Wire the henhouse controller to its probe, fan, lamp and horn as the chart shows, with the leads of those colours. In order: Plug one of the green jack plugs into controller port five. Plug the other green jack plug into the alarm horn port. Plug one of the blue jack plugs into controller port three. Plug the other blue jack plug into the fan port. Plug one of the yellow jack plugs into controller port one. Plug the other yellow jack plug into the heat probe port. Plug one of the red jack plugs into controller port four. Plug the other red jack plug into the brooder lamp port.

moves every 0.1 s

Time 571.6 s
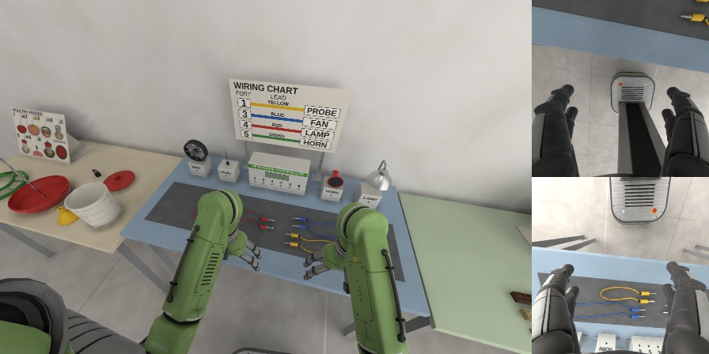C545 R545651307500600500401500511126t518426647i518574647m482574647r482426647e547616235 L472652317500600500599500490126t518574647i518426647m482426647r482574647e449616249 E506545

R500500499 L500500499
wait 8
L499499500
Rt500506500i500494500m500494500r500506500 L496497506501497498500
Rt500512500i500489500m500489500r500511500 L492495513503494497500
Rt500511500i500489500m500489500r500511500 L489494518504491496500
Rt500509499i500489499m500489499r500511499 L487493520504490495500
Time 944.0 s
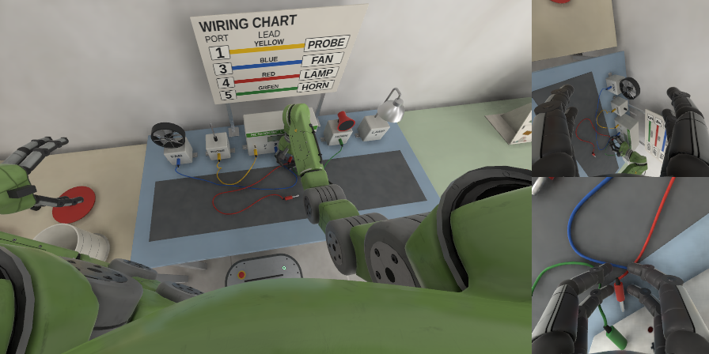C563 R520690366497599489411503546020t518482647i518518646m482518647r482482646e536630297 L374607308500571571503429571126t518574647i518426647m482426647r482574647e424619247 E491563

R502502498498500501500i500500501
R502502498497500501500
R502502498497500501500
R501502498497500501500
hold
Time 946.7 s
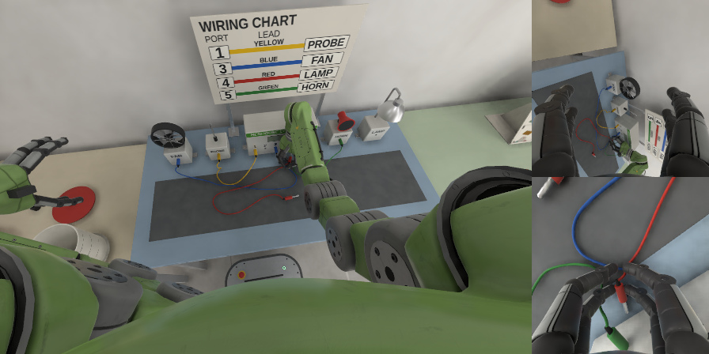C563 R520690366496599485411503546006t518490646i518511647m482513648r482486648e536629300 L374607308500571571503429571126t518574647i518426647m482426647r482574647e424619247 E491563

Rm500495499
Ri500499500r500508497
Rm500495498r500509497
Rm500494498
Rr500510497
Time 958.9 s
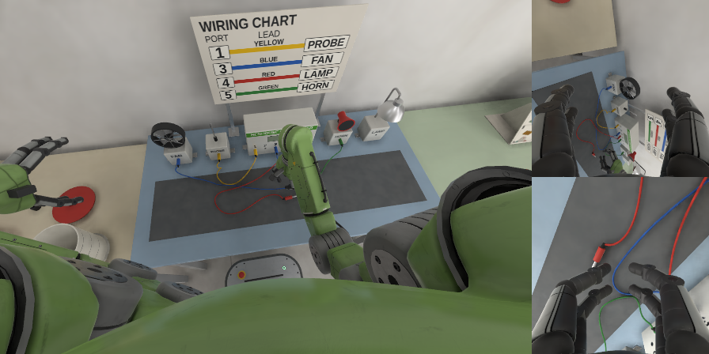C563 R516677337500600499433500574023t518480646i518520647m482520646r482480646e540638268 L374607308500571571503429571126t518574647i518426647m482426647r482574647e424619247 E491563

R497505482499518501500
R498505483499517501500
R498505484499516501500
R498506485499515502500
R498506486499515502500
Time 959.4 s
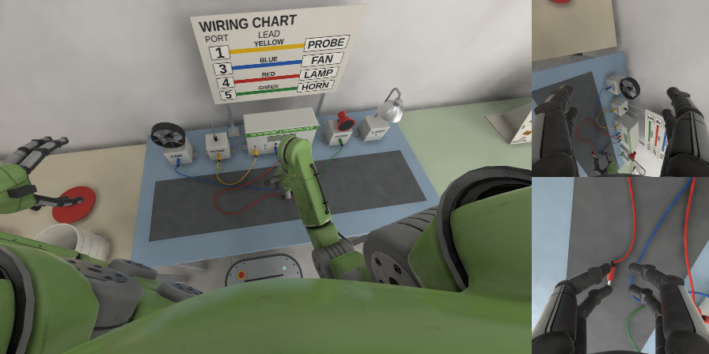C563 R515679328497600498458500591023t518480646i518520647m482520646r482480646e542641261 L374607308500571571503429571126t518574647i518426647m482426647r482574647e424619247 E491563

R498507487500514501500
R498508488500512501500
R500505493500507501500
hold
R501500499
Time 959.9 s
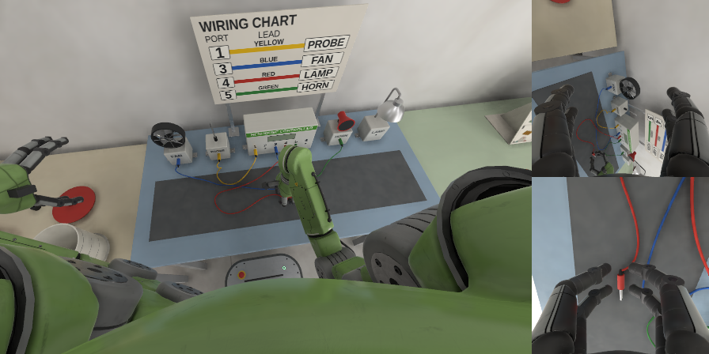C563 R514682324496600499474500597023t518480646i518520647m482520646r482480646e543642257 L374607308500571571503429571126t518574647i518426647m482426647r482574647e424619247 E491563

hold
Rt500502500i500498500m500498500r500502500
R500502499t500503499i500496499m500496499r500504499
R500505499500501500500t500508497i500488496m500489496r500511496
R500508499t500501500i500498500m500499500r500501500
R499510499500501500500t500504499i500493498m500493498r500507498
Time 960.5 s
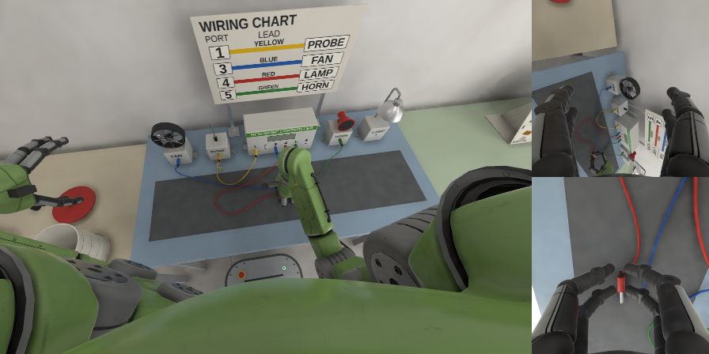C563 R513684324496600498475500597010t518486645i518512644m482513644r482487644e544643256 L374607308500571571503429571126t518574647i518426647m482426647r482574647e424619247 E491563

R500511499t500496502i500506502m500505502r500495502
R500511499m500504502
R501510499r500495502
R501507499
R502504499
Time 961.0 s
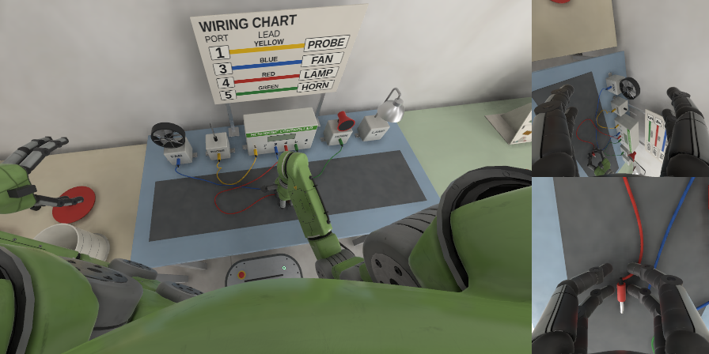C563 R513690324496600498475501597019t518482646i518517646m482518647r482482646e544643255 L374607308500571571503429571126t518574647i518426647m482426647r482574647e424619247 E491563

hold
hold
hold
R500499500
hold
hold
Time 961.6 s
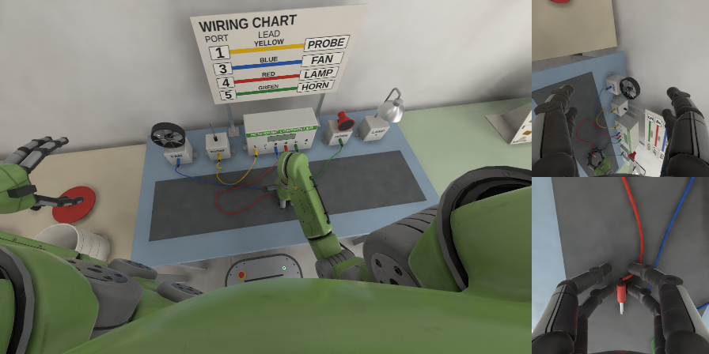C563 R513690324496600498475500597020t518482647i518518646m482518647r482482646e544643255 L374607308500571571503429571126t518574647i518426647m482426647r482574647e424619247 E491563

R501499500
hold
hold
hold
Rt500505500i500496500m500495500r500505500
hold
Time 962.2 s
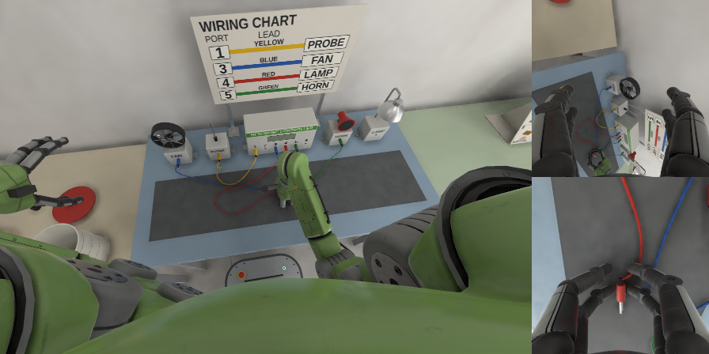C563 R513690324496600498475500597016t518484647i518516646m482516647r482484647e544643255 L374607308500571571503429571126t518574647i518426647m482426647r482574647e424619247 E491563

Rt500505500i500495500m500494500
Rt500505500i500495500m500494500r500505500
Rt500505500i500495500m500499500r500505500
Rt500505500i500495500r500500499
Rt500505500i500495500m500500499r500500499
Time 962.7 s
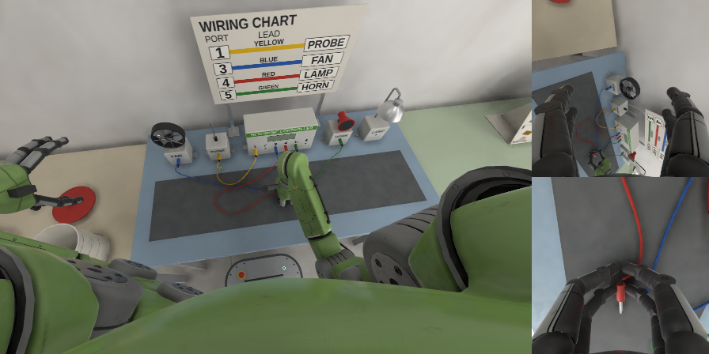C563 R513690324496600498475500597002t518492647i518509647m482514647r482487647e544643256 L374607308500571571503429571126t518574647i518426647m482426647r482574647e424619247 E491563

Rt500505500i500495500
Ri500495500
Rt500502499i500496498m500493498r500505499
Rt500505496i500491495m500488495r500510496
Rr500511496
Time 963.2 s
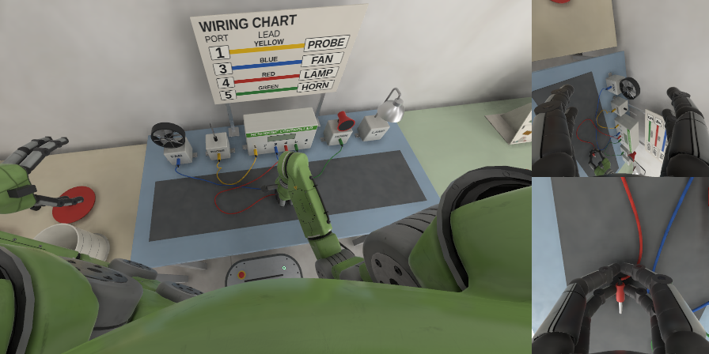C563 R513690324496600498475501597000t518494646i518506646m482512646r482487646e544643255 L374607308500571571503429571126t518574647i518426647m482426647r482574647e424619247 E491563

Rr500510496
Rm500490496
hold
R501499499
R501497499
R501493500
R500490500
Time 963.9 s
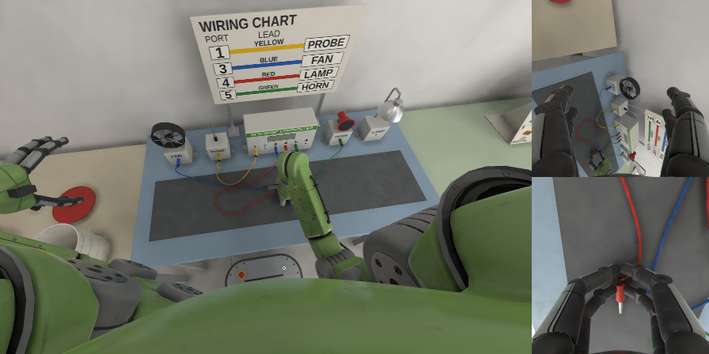C563 R513689324496600498475500597000t518494646i518506646m482511646r482487646e544643256 L374607308500571571503429571126t518574647i518426647m482426647r482574647e424619247 E491563

R501487501
R503485502500499500500
R505484504500495499500
R506485506501490498500
R507487509501487498500
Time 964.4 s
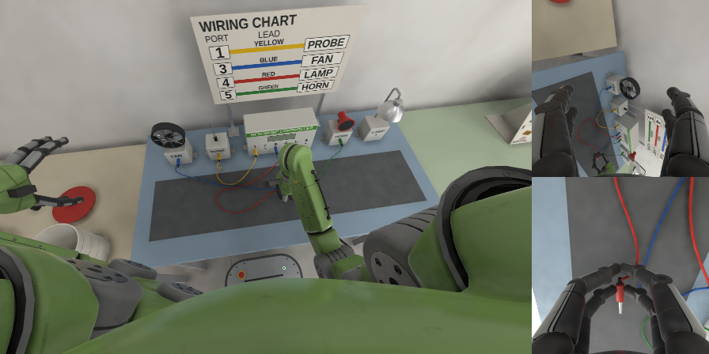C563 R515681326497600499468500595000t518494646i518506646m482511646r482487646e543642259 L374607308500571571503429571126t518574647i518426647m482426647r482574647e424619247 E491563

R509490510501486498500
R510493511501488498500
R509495510501491498500
R506496507
R503498502500498499500
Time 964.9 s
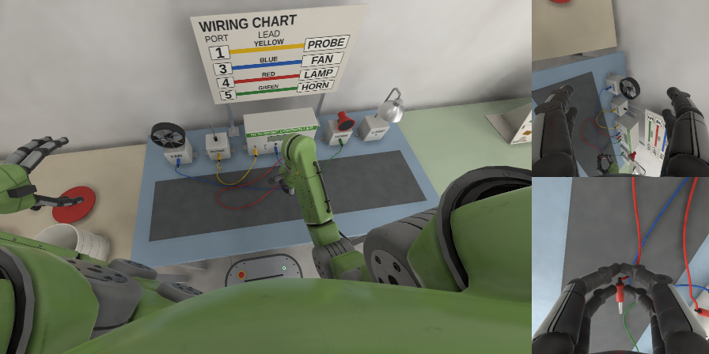C563 R519678332500600500452500588000t518494646i518506646m482511646r482487646e541640263 L374607308500571571503429571126t518574647i518426647m482426647r482574647e424619247 E491563

hold
R501500499
hold
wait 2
R500500499
hold
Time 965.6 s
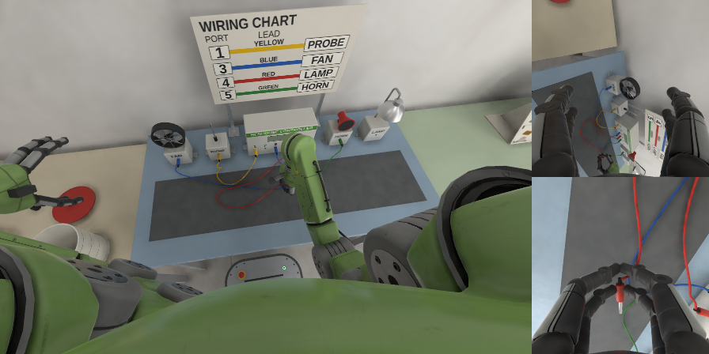C563 R519678332501600500451501587000t518494646i518506646m482511646r482487646e541640263 L374607308500571571503429571126t518574647i518426647m482426647r482574647e424619247 E491563

hold
hold
hold
B500499500
B500498501
B500497501
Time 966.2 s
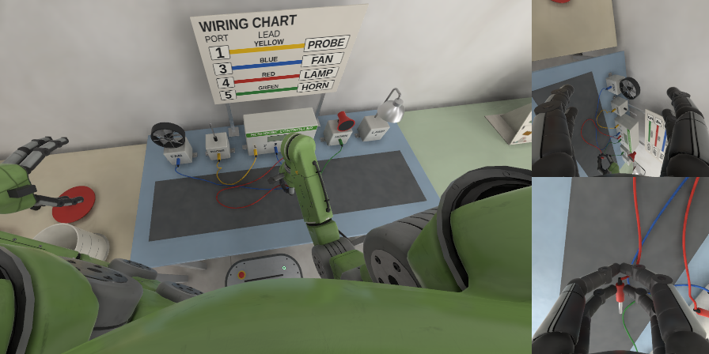C563 R519678332501600500451501587000t518494646i518506646m482511646r482487646e541640263 L374607308500571571503429571126t518574647i518426647m482426647r482574647e424619247 E491563

B501496501
B501494502
R501500500 B501493502
B500493502
B500493502
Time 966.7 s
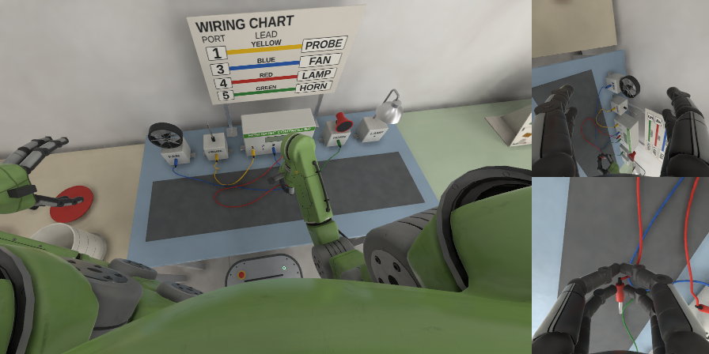C563 R519678332501600500451501587000t518494646i518506646m482511646r482487646e541640263 L374607308500571571503429571126t518574647i518426647m482426647r482574647e424619247 E491563

B501492502
B501491503
B501490503
B501490503
B501490503
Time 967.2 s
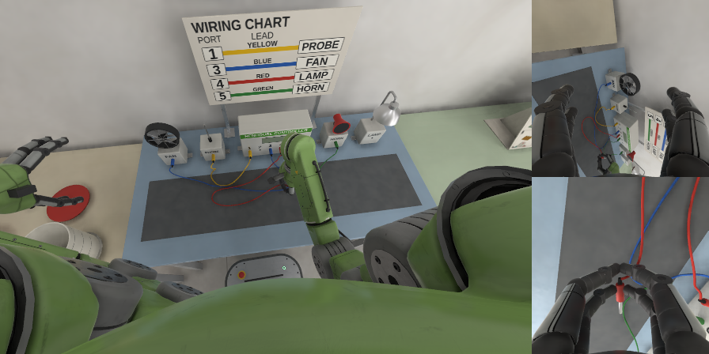C563 R519678332501600500451501587000t518494646i518506646m482511646r482487646e541640263 L374607308500571571503429571126t518574647i518426647m482426647r482574647e424619247 E491563

B501490503
B501490503
B501490503
B501490503
B501490502
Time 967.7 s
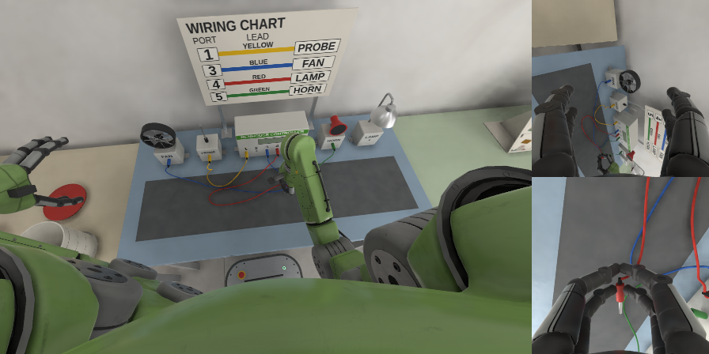C563 R519678332501600500451501587000t518494646i518506646m482511646r482487646e541640263 L374607308500571571503429571126t518574647i518426647m482426647r482574647e424619247 E491563

B501491502
B501492503
B501492503
B501493502
B501494501
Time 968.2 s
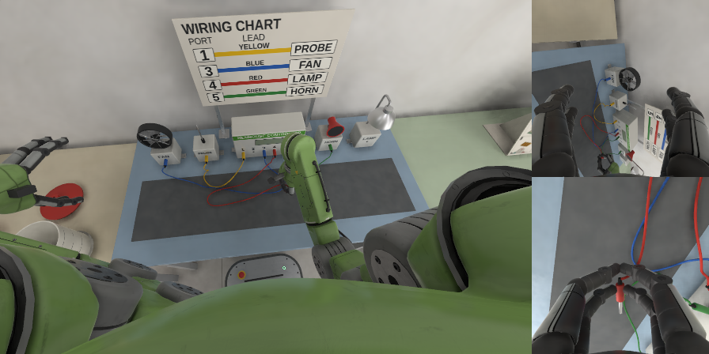C563 R518678332501600500451501587000t518494646i518506646m482511646r482487646e541640263 L374607308500571571503429571126t518574647i518426647m482426647r482574647e424619247 E491563

B501495501
B500495502
B500496501
hold
hold
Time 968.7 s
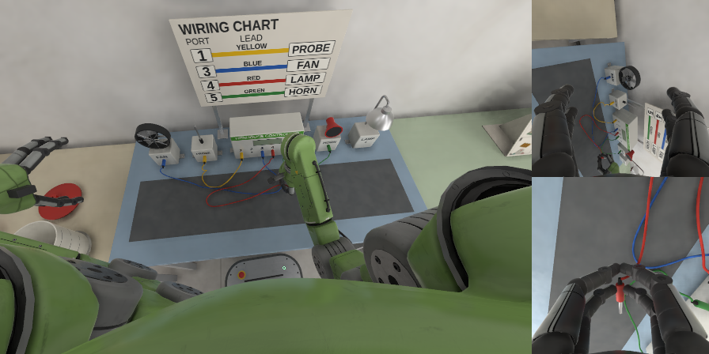C563 R518678332500600500451500587000t518494646i518506646m482511646r482487646e541640263 L374607308500571571503429571126t518574647i518426647m482426647r482574647e424619247 E491563

B500499501
hold
B500498501
B500497501
B501495501
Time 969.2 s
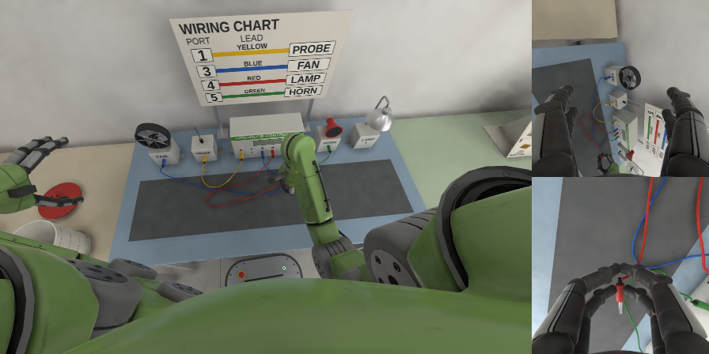C563 R519678332501600500451501587000t518494646i518506646m482511646r482487646e541640263 L374607308500571571503429571126t518574647i518426647m482426647r482574647e424619247 E491563

B501494501
B501494502
B500494502
B501492502
B501491502
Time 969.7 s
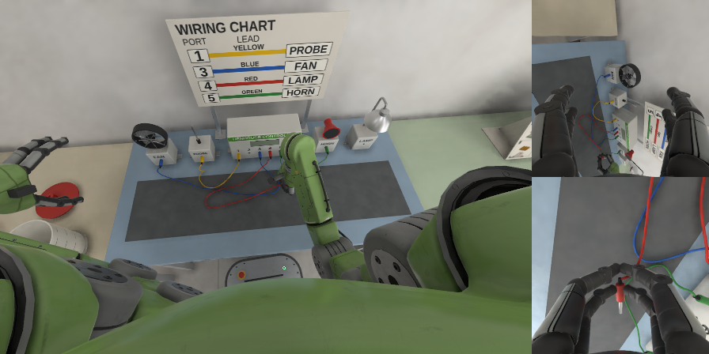C563 R519678332501600500451501587000t518494646i518506646m482511646r482487646e541640263 L374607308500571571503429571126t518574647i518426647m482426647r482574647e424619247 E491563

B501491503
B501491503
B501490503
B501490503
B501490503
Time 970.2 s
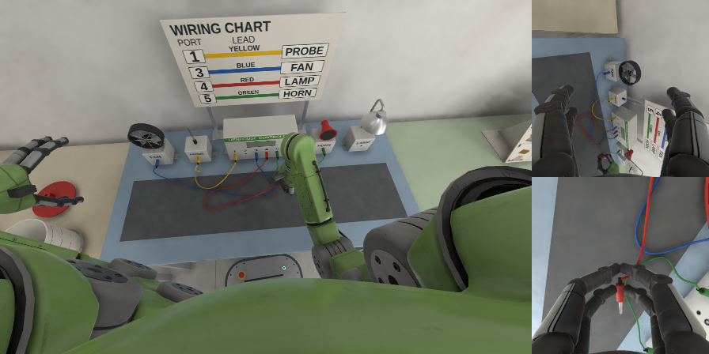C563 R519678332501600500451501587000t518494646i518506646m482511646r482487646e541640263 L374607308500571571503429571126t518574647i518426647m482426647r482574647e424619247 E491563

B501490503
B501490503
B501490503
B501490503
B501491502
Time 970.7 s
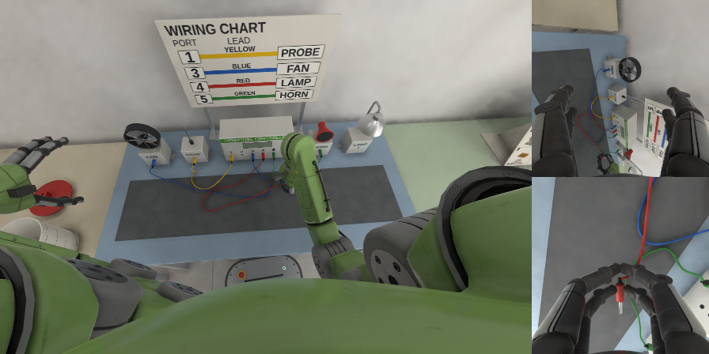C563 R519678332501600500451501587000t518494646i518506646m482511646r482487646e541640263 L374607308500571571503429571126t518574647i518426647m482426647r482574647e424619247 E491563

B501492502
B501492502
B501493502
B500494502
B500495502
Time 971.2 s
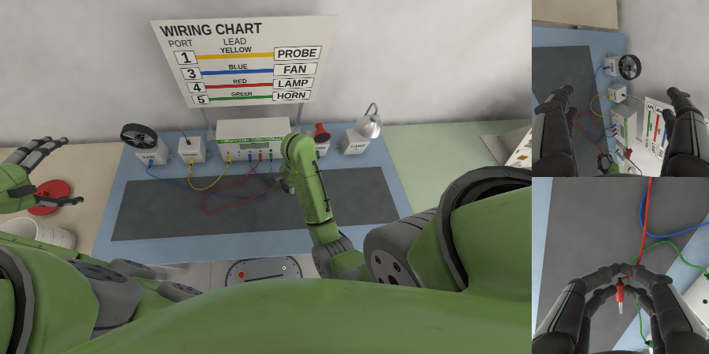C563 R519678332501600500451501587000t518494646i518506646m482511646r482487646e541640263 L374607308500571571503429571126t518574647i518426647m482426647r482574647e424619247 E491563

B501495502
B501496501
hold
hold
B500499500
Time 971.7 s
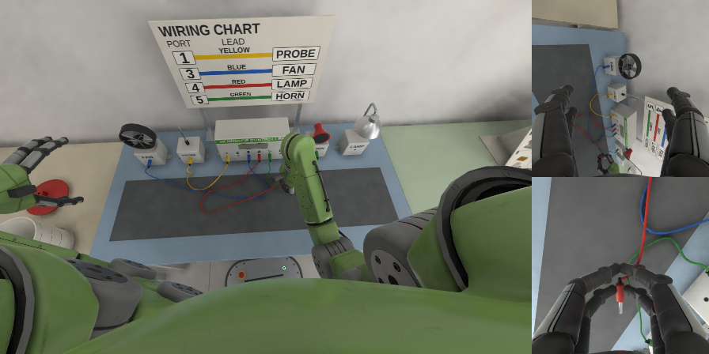C563 R518678332501600500451501587000t518494646i518506646m482511646r482487646e541640263 L374607308500571571503429571126t518574647i518426647m482426647r482574647e424619247 E491563

hold
B500498501
B500497501
B500495501
B501495502
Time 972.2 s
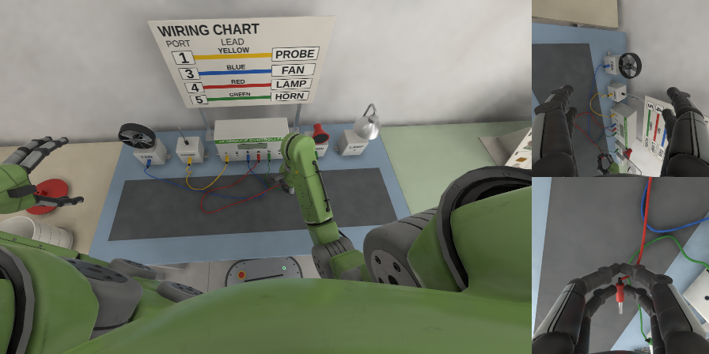C563 R519678332501600500451501587000t518494646i518506646m482511646r482487646e541640263 L374607308500571571503429571126t518574647i518426647m482426647r482574647e424619247 E491563

B501494502
B501493502
B501492502
B501492502
B501491503
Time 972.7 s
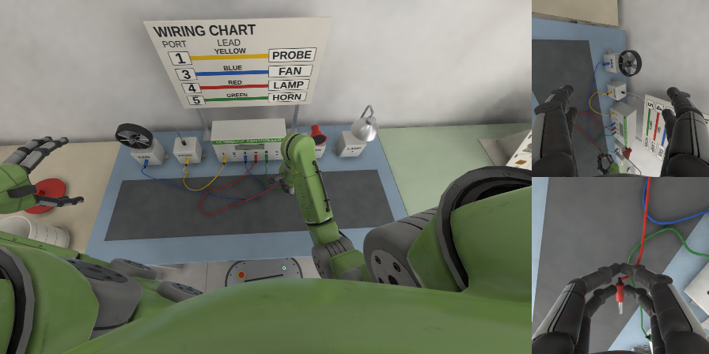C563 R519678332501600500451501587000t518494646i518506646m482511646r482487646e541640263 L374607308500571571503429571126t518574647i518426647m482426647r482574647e424619247 E491563

B501490503
B501490503
B501490503
B501490503
B501490503
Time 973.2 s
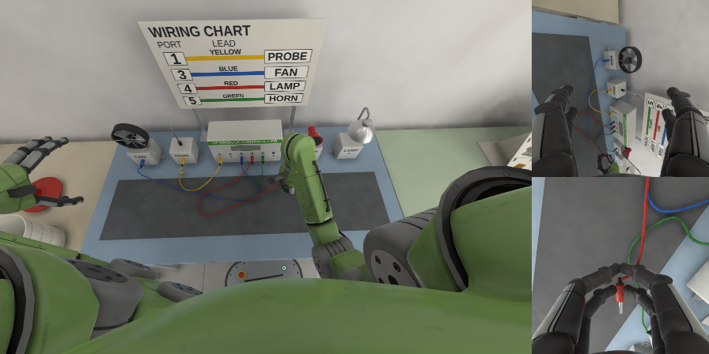C563 R519678332501600500451501587000t518494646i518506646m482511646r482487646e541640263 L374607308500571571503429571126t518574647i518426647m482426647r482574647e424619247 E491563

B501490503
B501490503
B501490503
B501491502
B501492502
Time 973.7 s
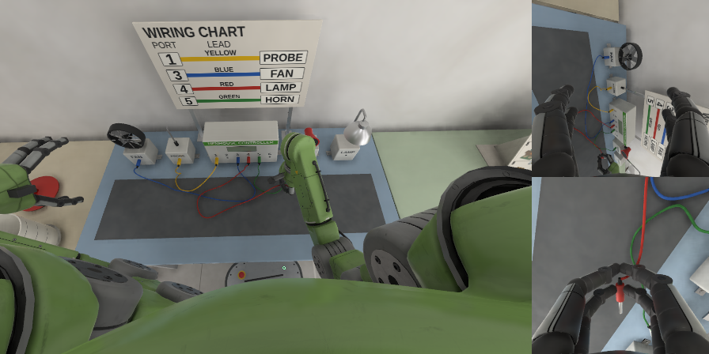C563 R518678332501600500451501587000t518494646i518506646m482511646r482487646e541640263 L374607308500571571503429571126t518574647i518426647m482426647r482574647e423619247 E491563

B500492502
B500493502
B501494502
B501495502
B500495501
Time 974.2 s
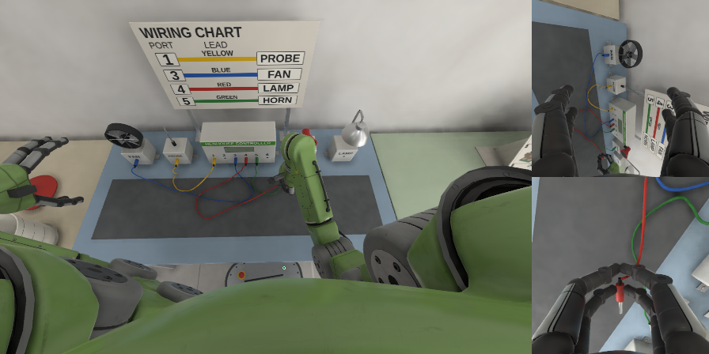C563 R518678332501600500451501587000t518494646i518506646m482511646r482487646e541640263 L374607308500571571503429571126t518574647i518426647m482426647r482574647e424619247 E491563

B500496501
hold
hold
B500499500
B500498501
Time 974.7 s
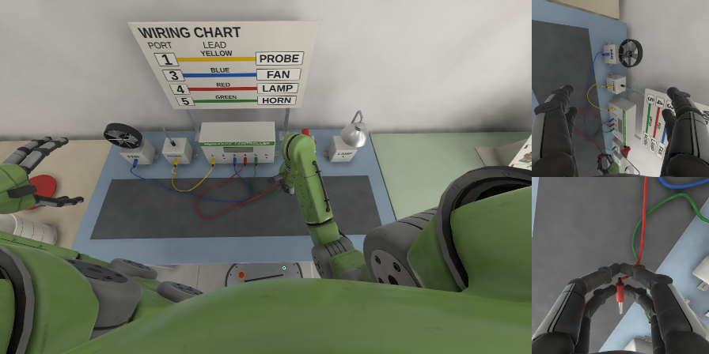C563 R519678332501600500451501587000t518494646i518506646m482511646r482487646e542640263 L374607308500571571503429571126t518574647i518426647m482426647r482574647e424619247 E491563

B501497501
B501495501
B501494502
B501493502
B501491502
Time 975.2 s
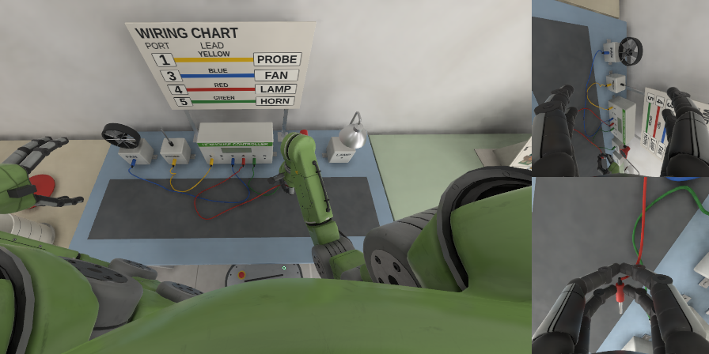C563 R519678332501600500451501587000t518494646i518506646m482511646r482487646e541640263 L374607308500571571503429571126t518574647i518426647m482426647r482574647e424619247 E491563

B500490503
B501491503
B501491503
B501490503
B501491503
